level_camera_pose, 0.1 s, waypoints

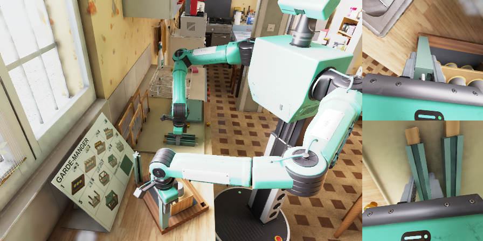R 15 814 988, 0 100 0, 9 0 100, 25. L -32 691 482, 0 100 0, -51 0 86, 26. Base. Camera 837, 2 56 83, 100 -4 0
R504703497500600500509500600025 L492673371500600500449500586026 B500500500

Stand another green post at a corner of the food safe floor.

R503692497500600500509500600000 L492673371501600501448500585000
